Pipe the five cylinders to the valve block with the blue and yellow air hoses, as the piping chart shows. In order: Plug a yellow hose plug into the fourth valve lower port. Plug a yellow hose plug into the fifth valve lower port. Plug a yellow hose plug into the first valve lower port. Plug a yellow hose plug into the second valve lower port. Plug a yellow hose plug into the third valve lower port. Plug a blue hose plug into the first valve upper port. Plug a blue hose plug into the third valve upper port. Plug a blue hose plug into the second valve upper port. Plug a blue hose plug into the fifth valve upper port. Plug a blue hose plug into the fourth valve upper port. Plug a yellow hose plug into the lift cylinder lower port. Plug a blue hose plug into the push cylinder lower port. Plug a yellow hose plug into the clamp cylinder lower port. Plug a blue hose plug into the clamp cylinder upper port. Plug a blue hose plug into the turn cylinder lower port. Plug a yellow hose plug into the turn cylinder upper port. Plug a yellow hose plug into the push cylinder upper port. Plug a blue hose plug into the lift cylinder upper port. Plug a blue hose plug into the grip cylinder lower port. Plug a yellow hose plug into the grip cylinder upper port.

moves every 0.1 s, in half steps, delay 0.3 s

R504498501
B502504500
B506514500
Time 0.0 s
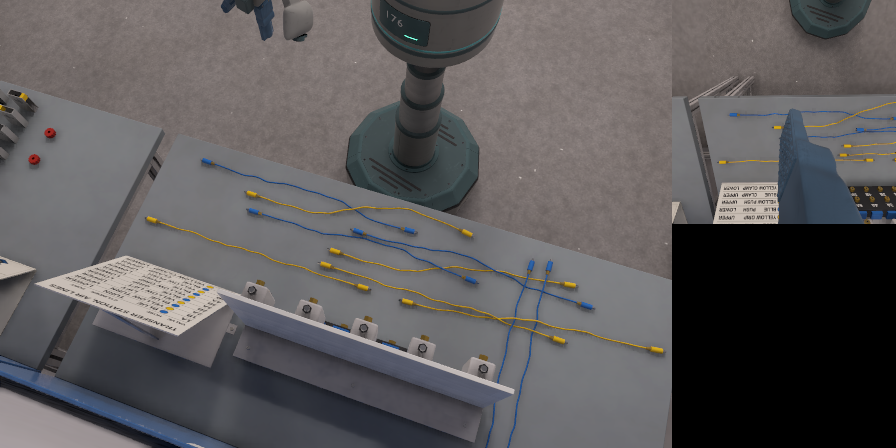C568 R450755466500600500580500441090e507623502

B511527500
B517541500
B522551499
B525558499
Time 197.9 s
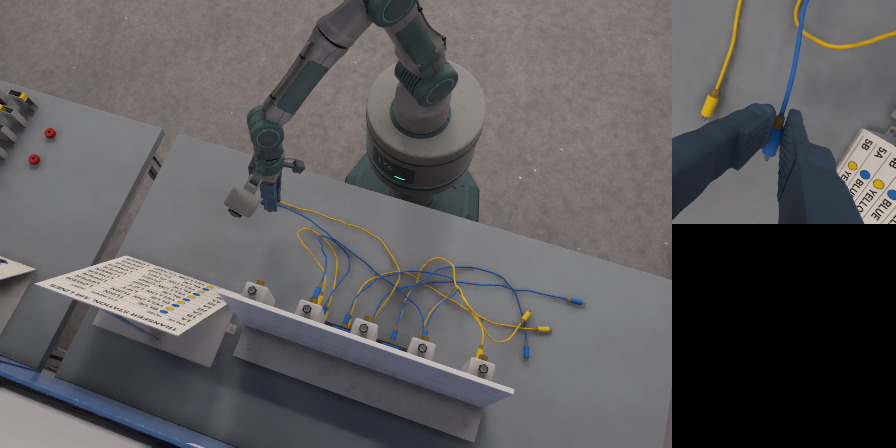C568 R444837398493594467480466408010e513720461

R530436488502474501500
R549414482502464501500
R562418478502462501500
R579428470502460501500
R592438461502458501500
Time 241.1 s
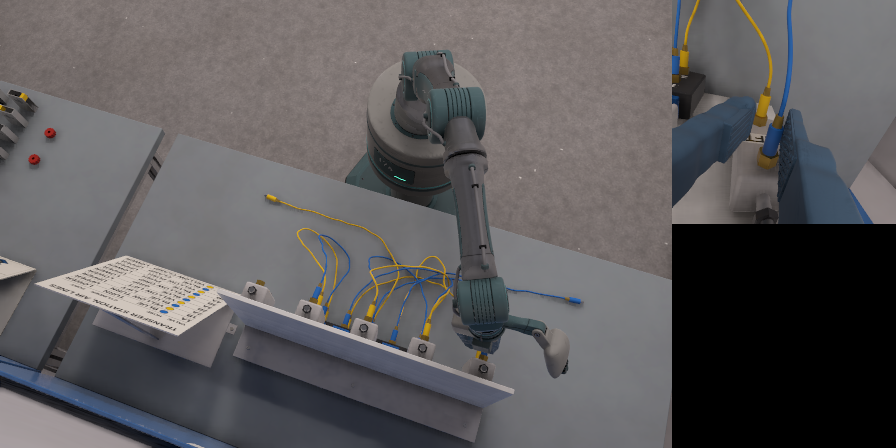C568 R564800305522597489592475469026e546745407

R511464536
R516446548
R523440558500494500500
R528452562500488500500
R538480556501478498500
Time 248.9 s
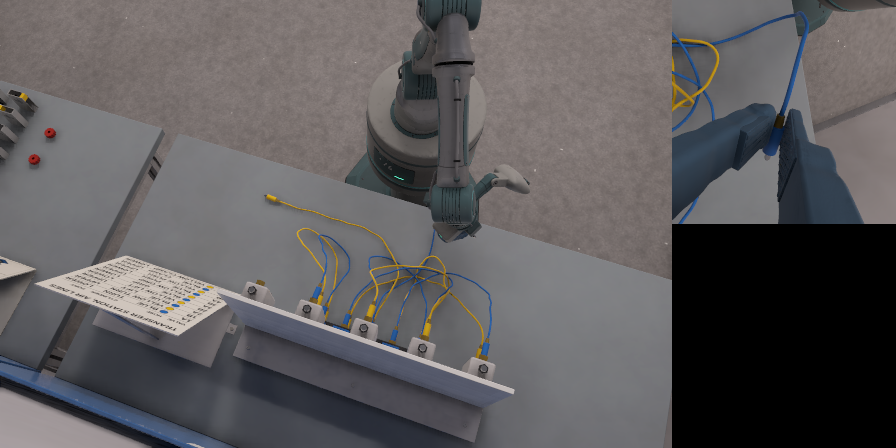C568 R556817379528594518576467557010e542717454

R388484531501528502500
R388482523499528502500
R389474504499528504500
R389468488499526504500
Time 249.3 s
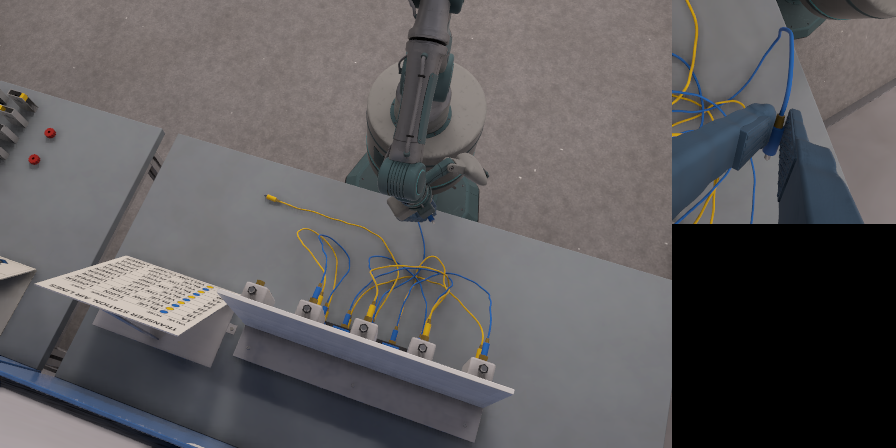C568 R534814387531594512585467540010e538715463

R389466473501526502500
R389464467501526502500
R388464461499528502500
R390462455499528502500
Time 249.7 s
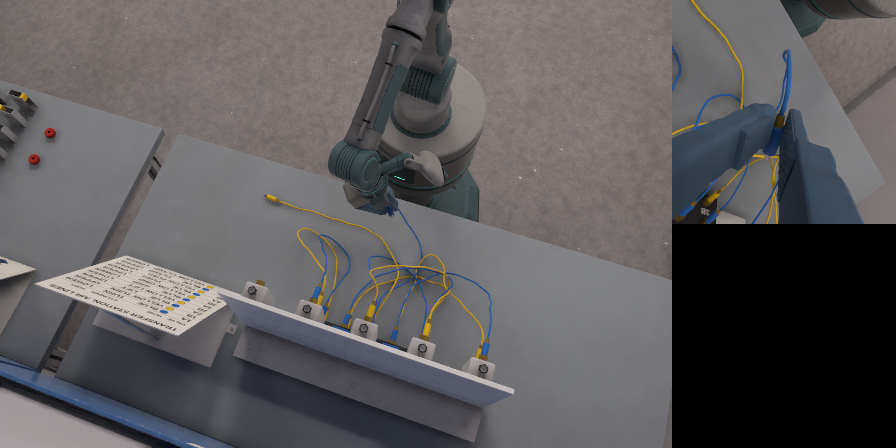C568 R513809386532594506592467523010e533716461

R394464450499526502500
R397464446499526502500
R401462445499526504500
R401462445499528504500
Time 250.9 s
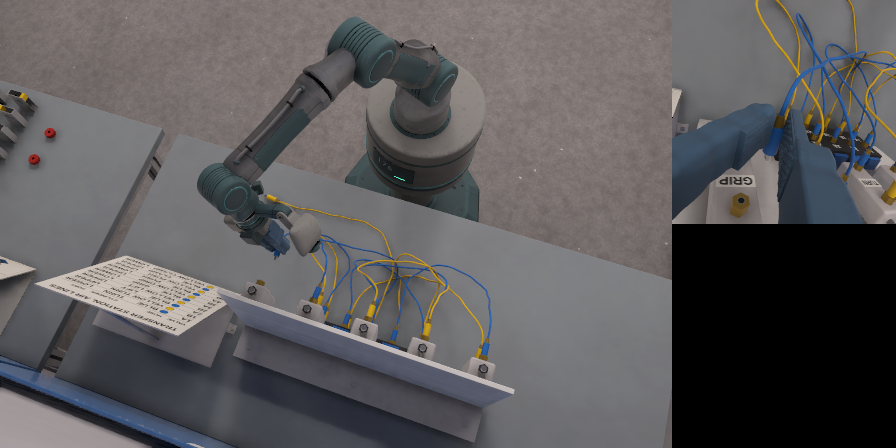C568 R455804357530595489591468472010e500736434

R495532480
hold
hold
R503498503
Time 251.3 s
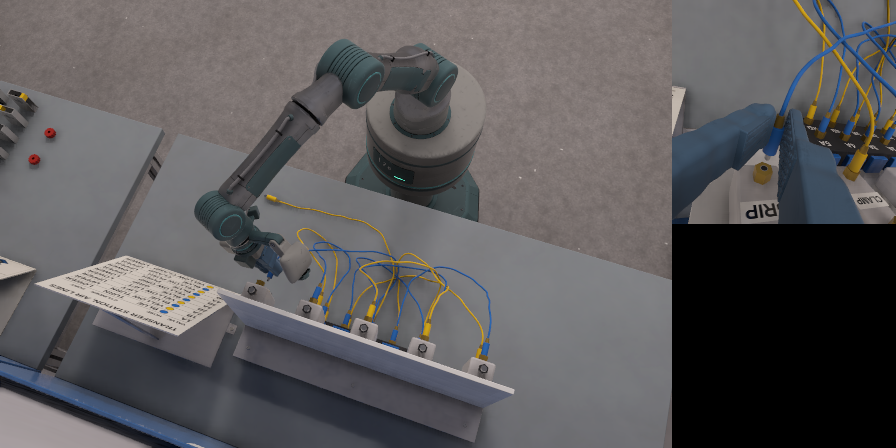C568 R452817350529595488590469470010e496742428

hold
hold
hold
hold
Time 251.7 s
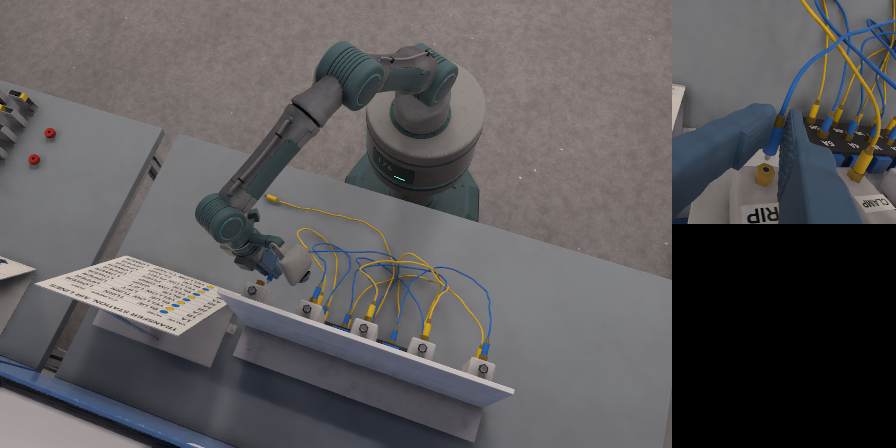C568 R452818350529595488590469470010e496741428

R500498492
R499498483
R498500479
R498500485
R497498489498502501500
R495498488
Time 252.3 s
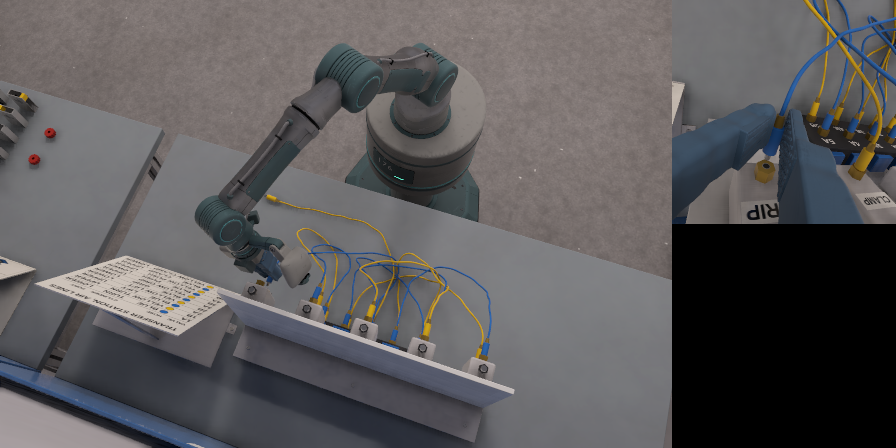C568 R452818348529595488590469470010e495744426

R494498486
R494498484
hold
hold
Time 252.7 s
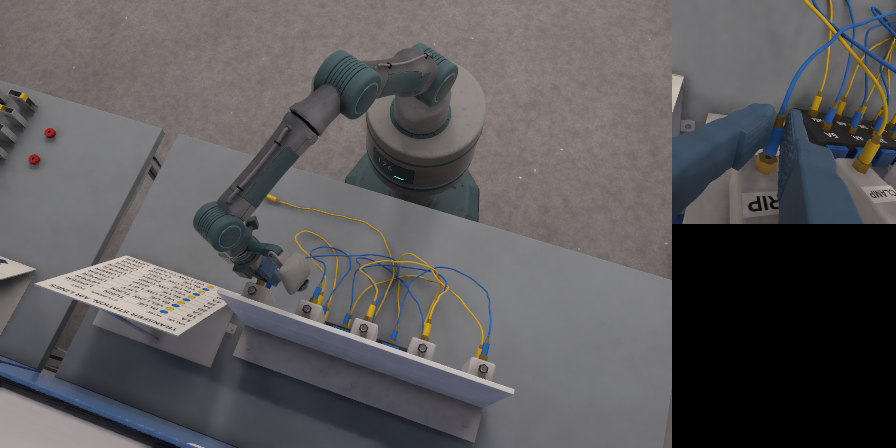C568 R451818346529595488590469470010e494746425

R500500500
R500500506
R502498507
R502498507
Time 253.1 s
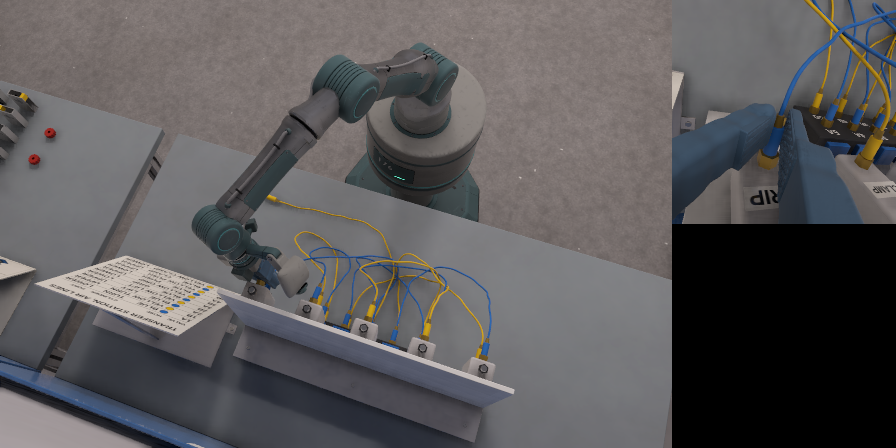C568 R451818345529595488590469470010e494746424

hold
hold
R501498504502500501517
hold
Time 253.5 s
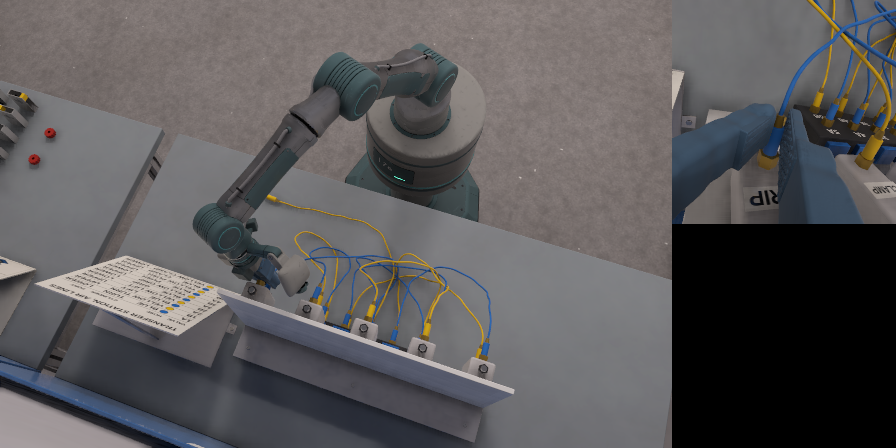C568 R451818345528595487590469470010e495745425

R501498502
hold
hold
R501498502
R504494509
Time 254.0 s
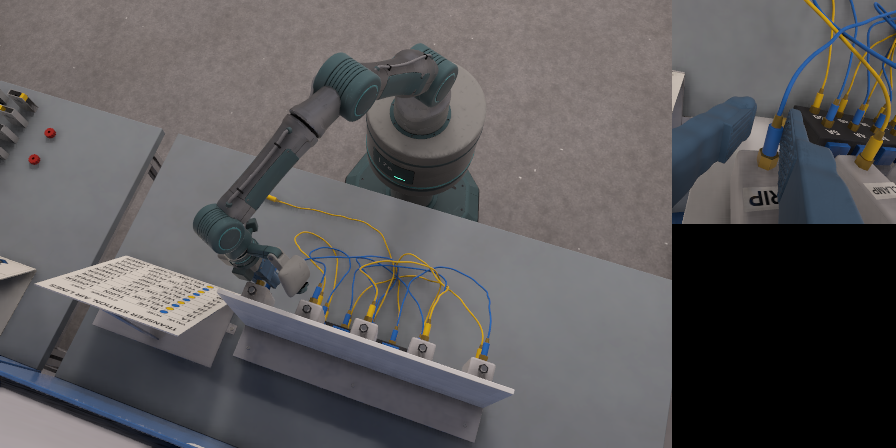C568 R451818345528595487590470469027e495745425

R509486519
R513464535
R518444547
R514430560500506500500
R509432565501514498500
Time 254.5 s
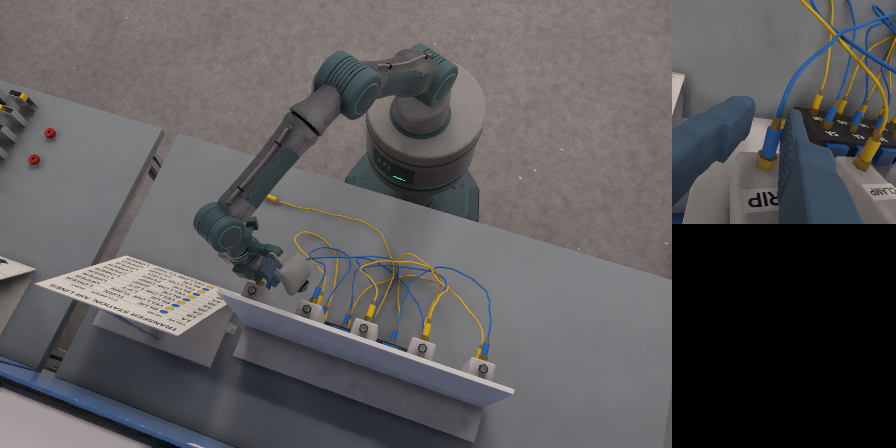C568 R452816347528595487590470469027e497742428

R498456566501526498500
R492484560501534498500
R486510556501540498500
R484520556501540498500
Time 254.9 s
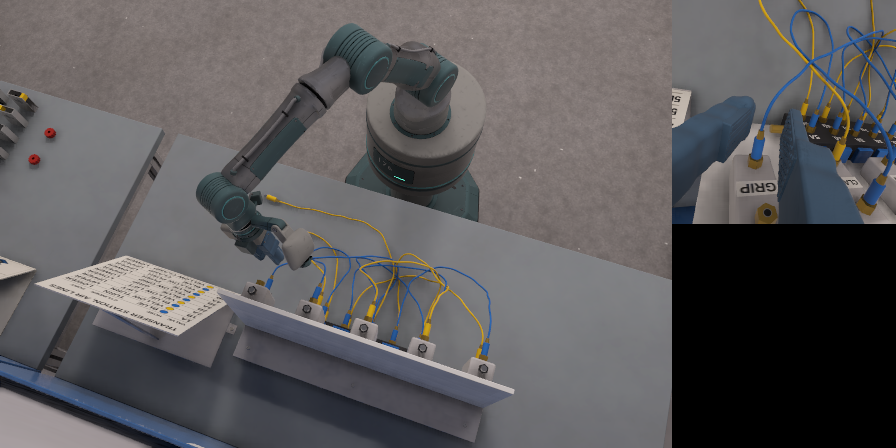C568 R454804358527595485588469464027e502732438

R486528556501540498500
R486528556500542500500
R489530553500542500500
R489532553500542500500
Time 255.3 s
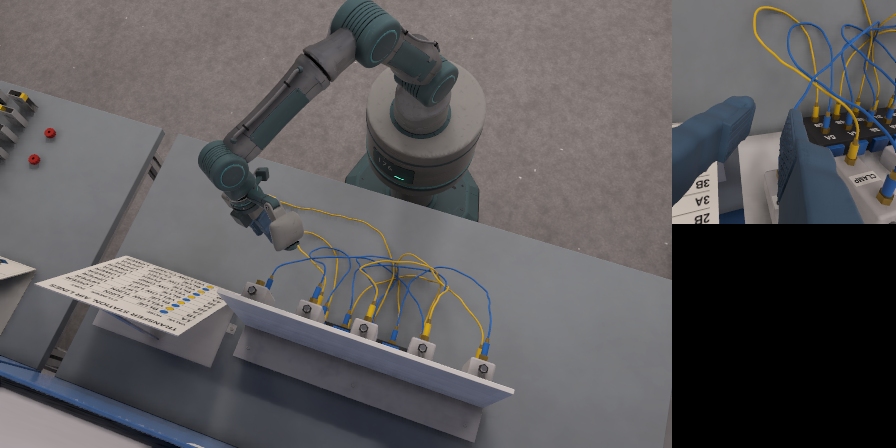C568 R451806370524595478575468442027e506727448

R489536553500542500500
R489536553500542500500
R489534553500540500500
R487536553500540500500
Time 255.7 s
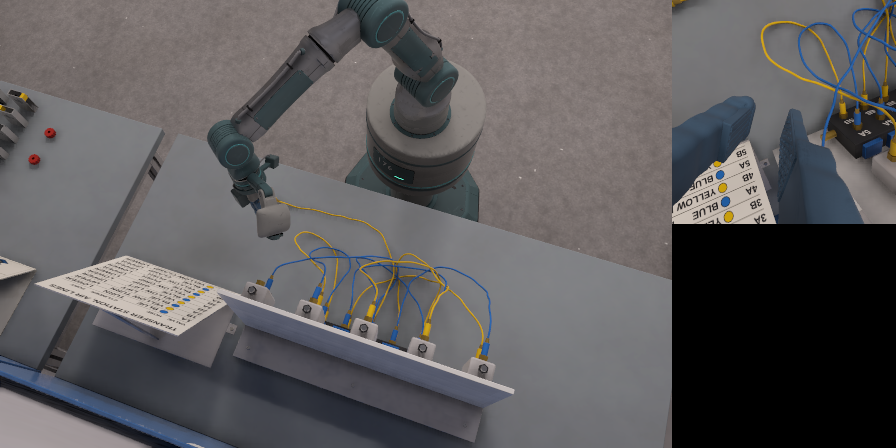C568 R449813380517594472554467423027e509723455

R489536553500542500500
R491536554502542501500
R494534552500542500500
R492536550500540500500
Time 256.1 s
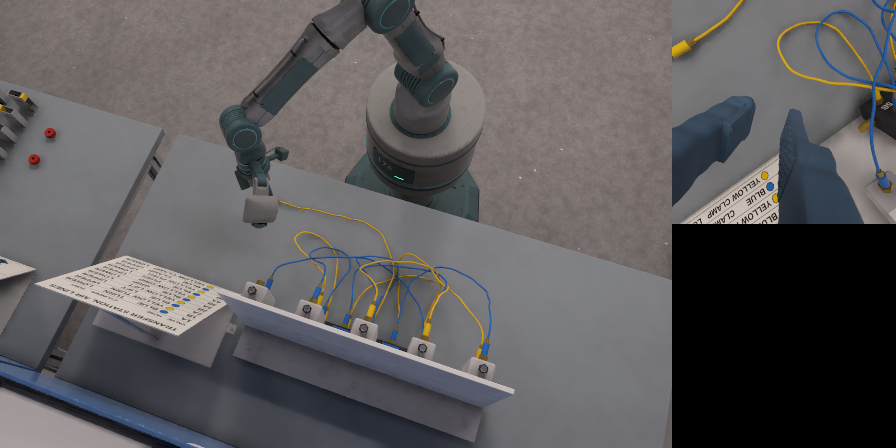C568 R446821391509594468530466411027e512720460

R492536550500540500500
R492536550502542501500
R496536551500542500500
R499540548500542500500
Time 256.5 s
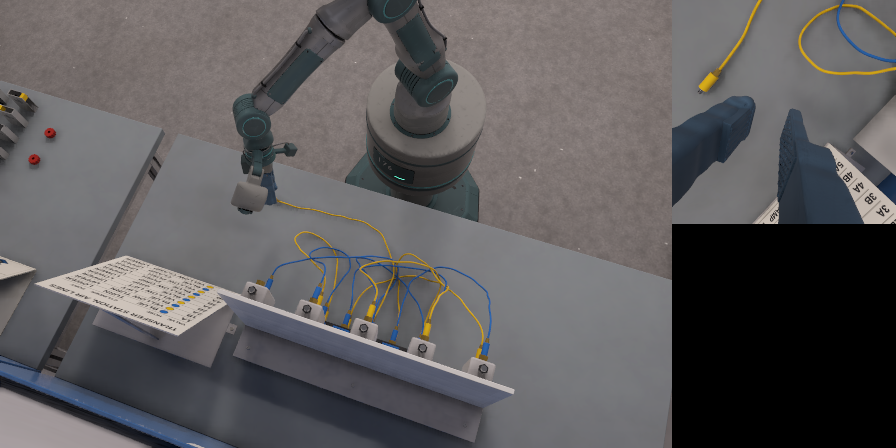C568 R444829401501594466503466406027e514719464

R500548537500538500500
R501556525500532500500
R500558515501522502500
R502554509501512502500
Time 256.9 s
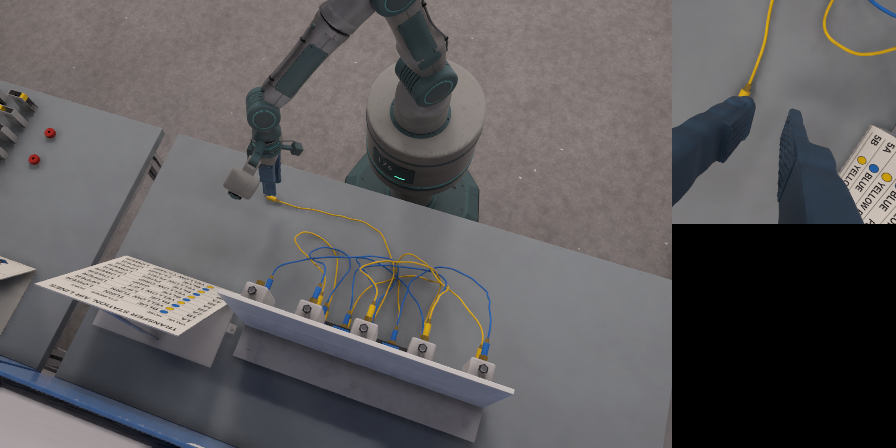C568 R443837410491594467475465410027e515718467

R503534503
hold
hold
R502496501500500500500
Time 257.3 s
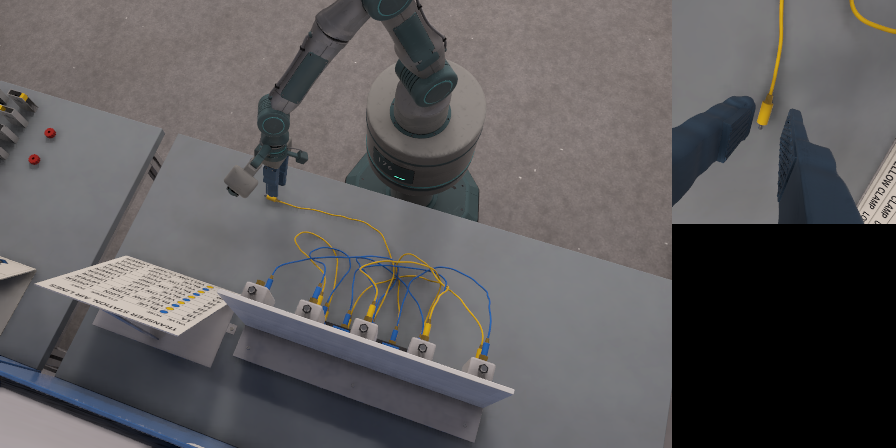C568 R443848413486594468463466414027e511720464

hold
R501510496500500500487
R498530491
R499544489
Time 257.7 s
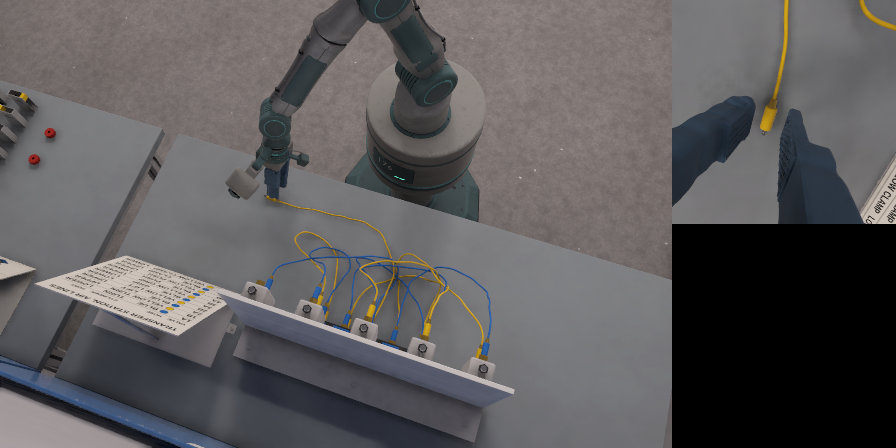C568 R443849413486594468463466414027e511720464

R500542494
R502532499
R503526503
R503518503
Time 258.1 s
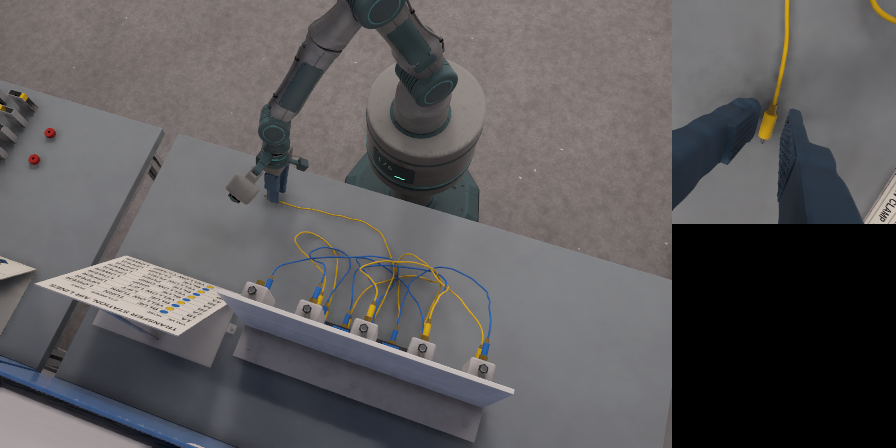C568 R442855411487594469463466414014e505723461

hold
hold
R502508501500502500493
R502508501500502500493
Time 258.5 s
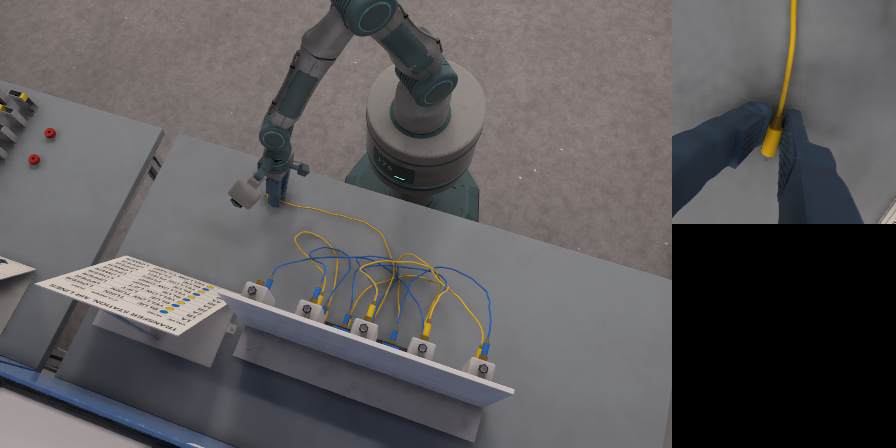C568 R442859411486594468463465414013e503724460

R502508501500500500494
R502508501502500501495
R502502501502500499495
R504478499501500498495
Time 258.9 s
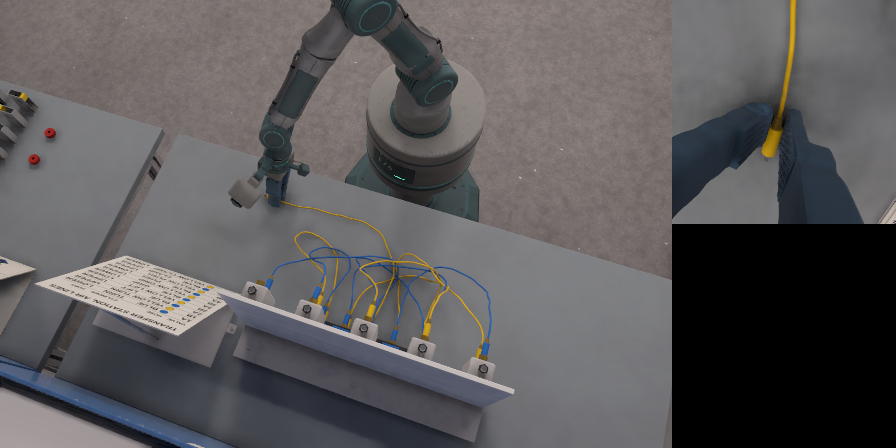C568 R442859411486594468463465414010e503724460

R505448497500500500500
R509420490
R511412482
R512418478
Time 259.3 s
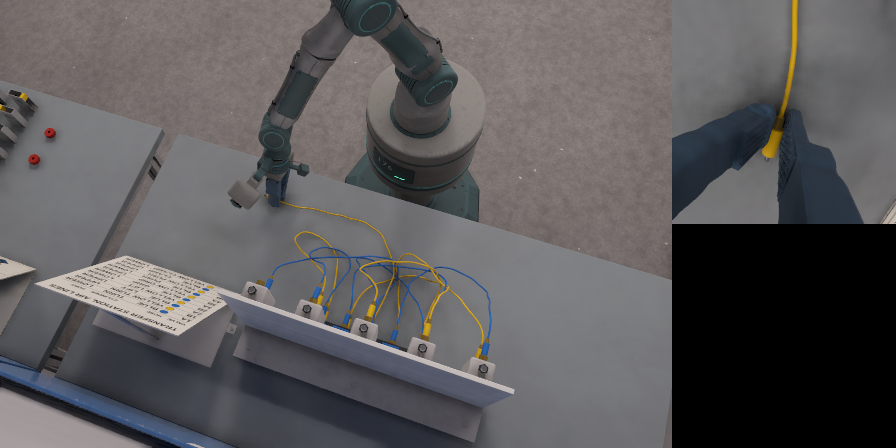C568 R442857411487594468463466414010e506723461

R512430480
R510456488
hold
hold
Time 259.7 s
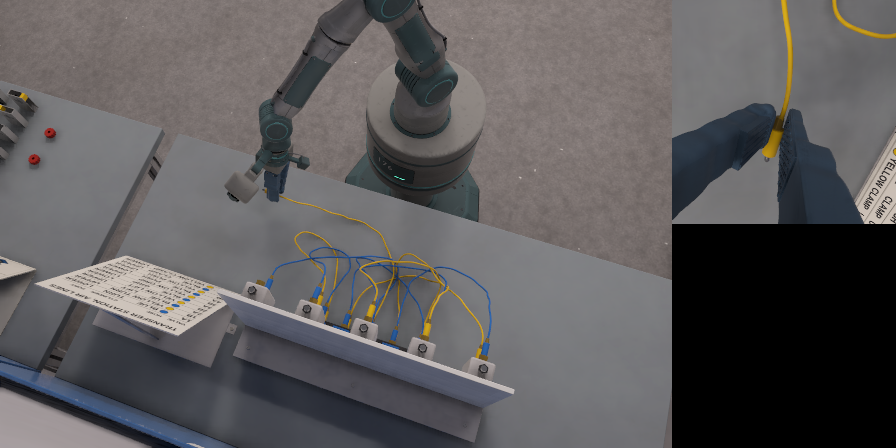C568 R444841408486594469463466414010e516718465

hold
R502498501
hold
hold
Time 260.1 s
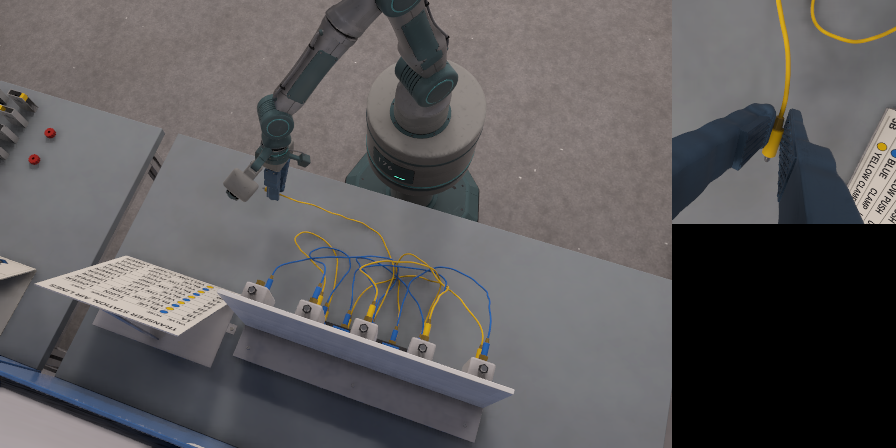C568 R445838407487594469463466414010e517718465

R504498499
R505498497
hold
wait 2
R504476495500484500500
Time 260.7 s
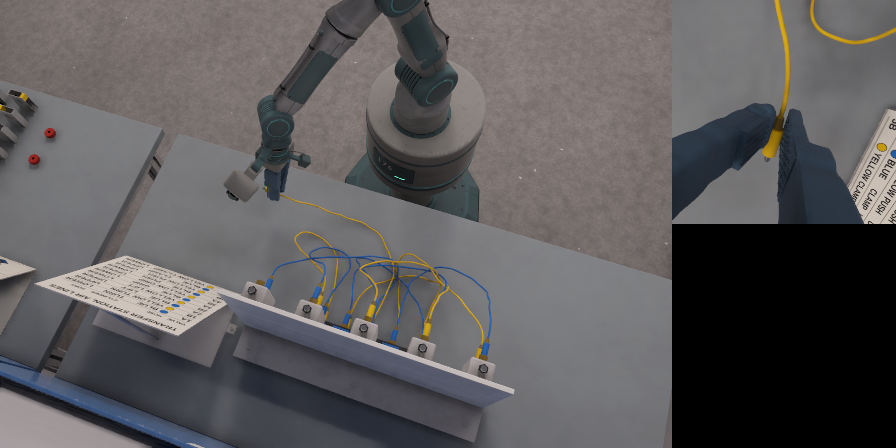C568 R445838406486594469463466414010e518718465

R506456487502470501500
R508442477502460501500
R508444471502458499500
R508448463502458499500
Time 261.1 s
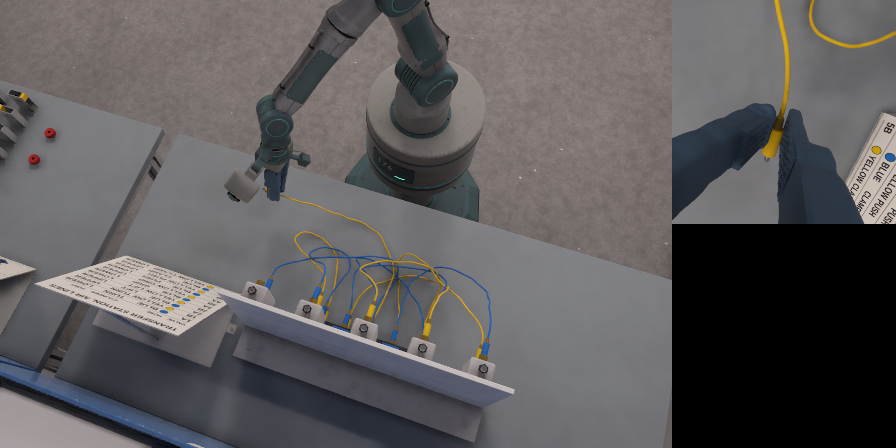C568 R445834405489594468471466410010e518718466

R510452455502458501500
R511458451502458501500
R510458449502458501500
R508458450502460501500
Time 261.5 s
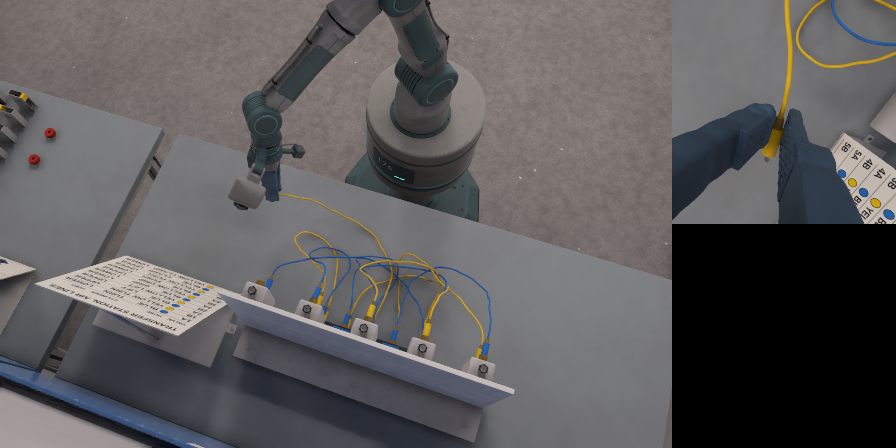C568 R447824398499595468498468405010e518718464

R509456453502458501500
R511456453502458501500
R511456453500458500500
R511456453500460500500
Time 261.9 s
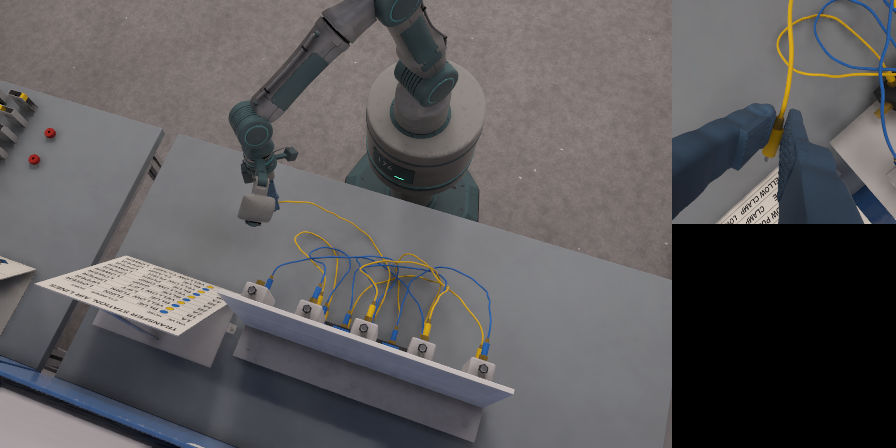C568 R448816388507596471526471408010e515720460

R510456455499460502500
R511456453501458502500
R511456453501458502500
R511458453502458501500
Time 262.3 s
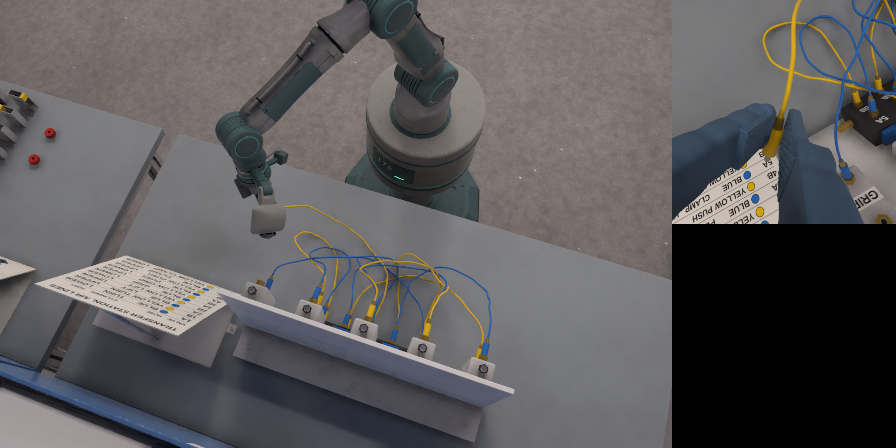C568 R450807378514596475551472419010e512722454

R512456456501458502500
R514456456501458502500
R515458454499460502500
R515462454500460500500
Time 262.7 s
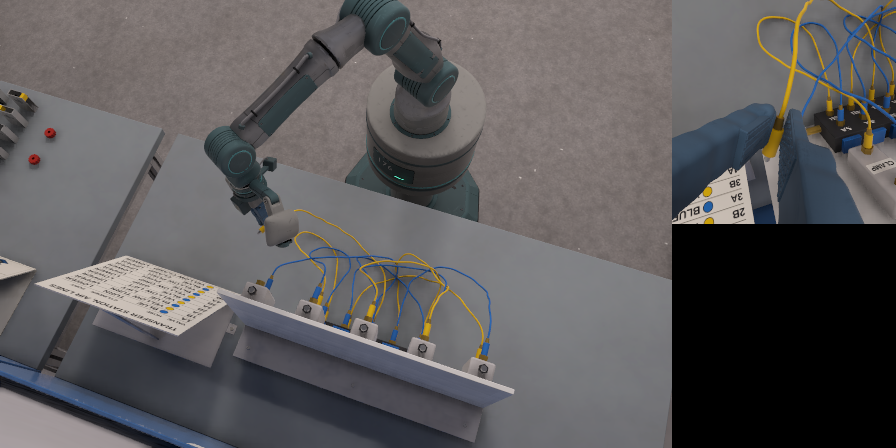C568 R452799369518596481574474437010e508726447

R513468454499462502500
R507492454499470502500
R500520454499480502500
R493544459500490500500
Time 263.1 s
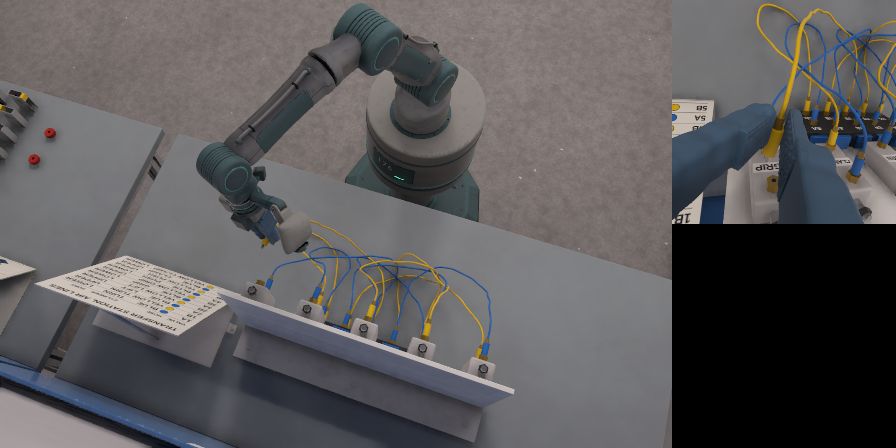C568 R454792360521597487588475460010e504731438

R491546466
R495530482
hold
hold
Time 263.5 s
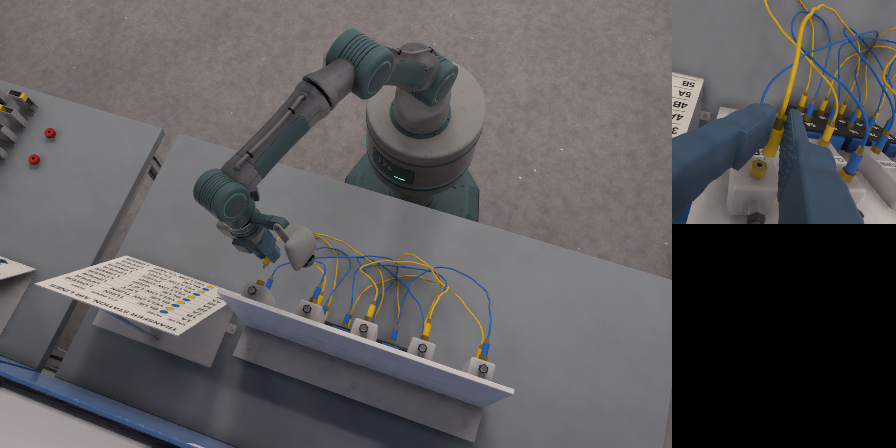C568 R453798351522597490592476469010e500738430

hold
hold
hold
R502498501
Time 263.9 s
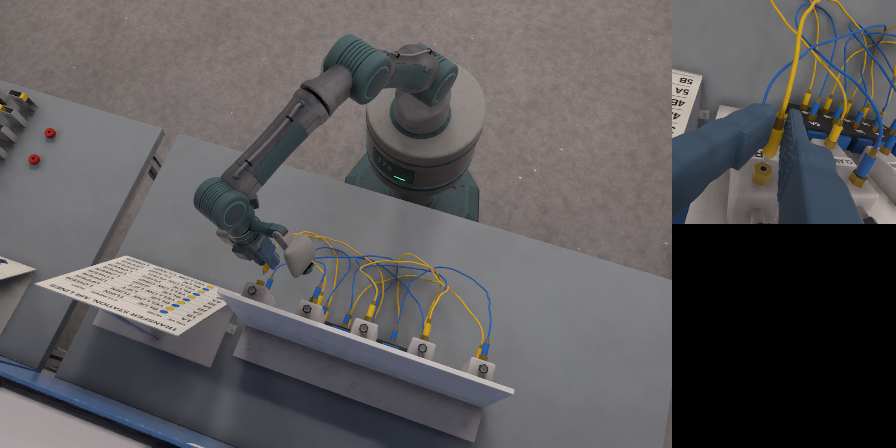C568 R453799350522597489592476469010e500738430

R501498502
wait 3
R500500494
R497502487
R496504484
R497500487
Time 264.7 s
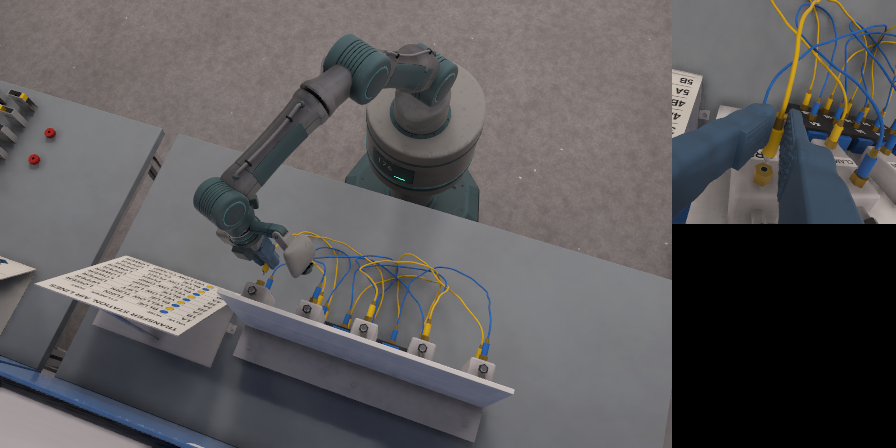C568 R453800350522597489592476469010e500739430

R497498489
R497496489
R494498486
R494498486
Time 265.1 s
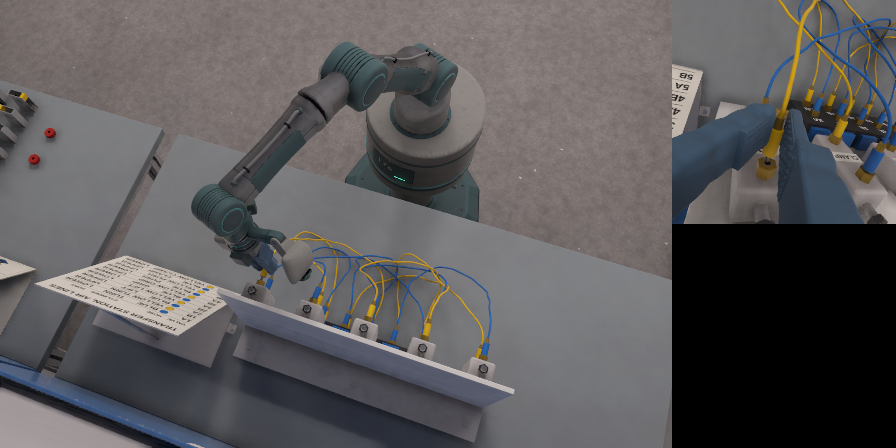C568 R452800347522597490592476469010e498742427

R495498488
hold
R499498502
R504498507
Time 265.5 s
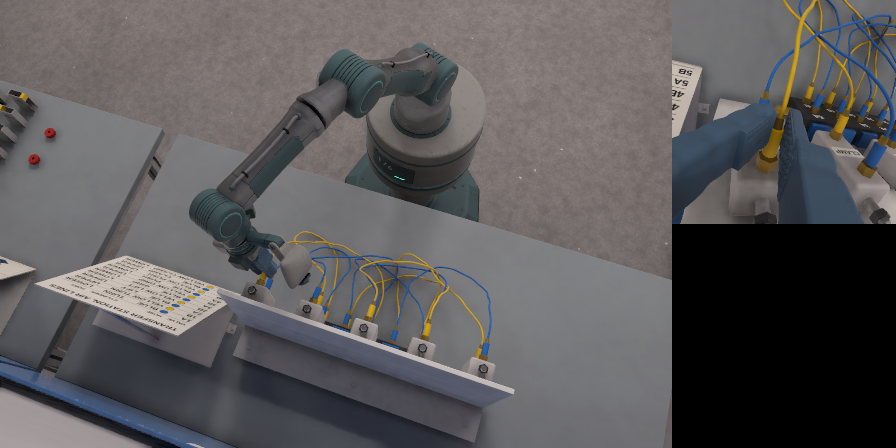C568 R451800345522597490592476469010e497744424

R504498509
hold
hold
R502496507502500499524
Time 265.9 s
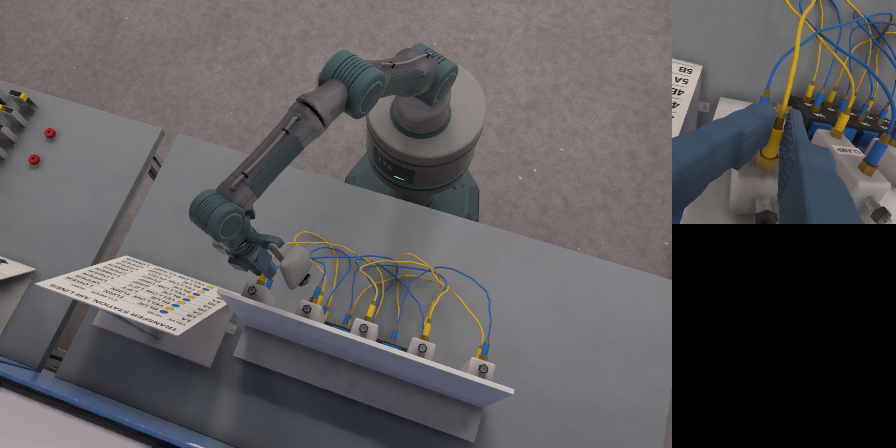C568 R451800345522597489592476469010e498743426

hold
R503498505
R501498502
hold
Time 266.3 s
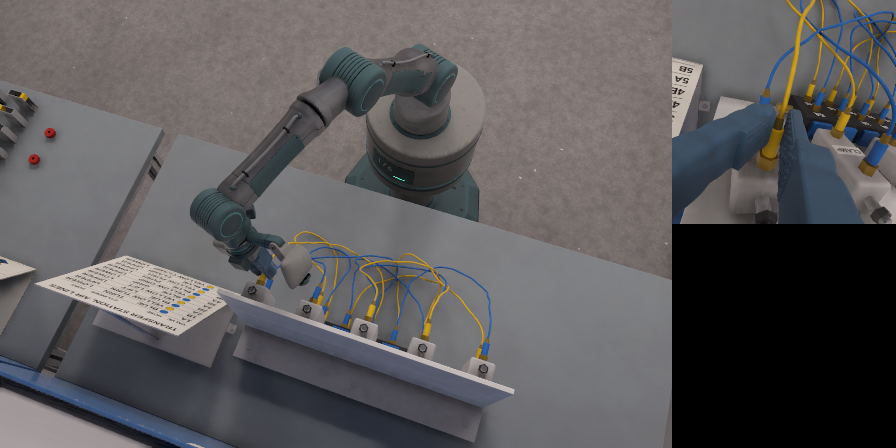C568 R451800345522597489592476469010e497743425

R502498501
R506494510
R509486519
R514464533
